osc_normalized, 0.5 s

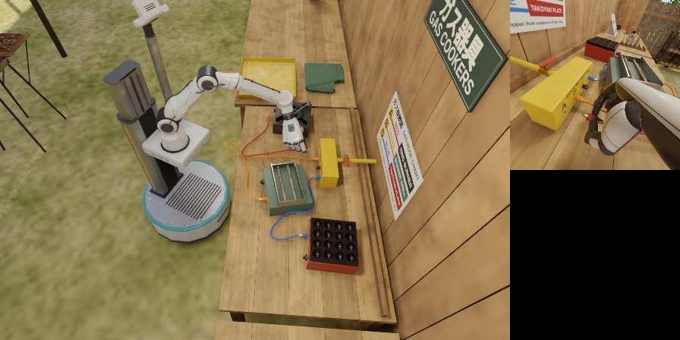R 763 264 874, 36 17 -92, 42 -91 0, 1, tips 27 50 155, 31 81 156, 9 64 89, -14 61 79, -32 60 72. Base. Camera 1097 -873 2212, -30 52 -80, 88 47 -2

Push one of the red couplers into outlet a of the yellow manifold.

[0.060, 0.016, -0.088, -0.022, 0.036, -0.026, 1.00, -0.021, -0.006, -0.003, -0.007, 0.027, 0.026, 0.000, 0.000, 0.000, 0.000, 0.000, 0.000, 0.000, 0.000, 0.000, 0.000, 0.000, 0.000]
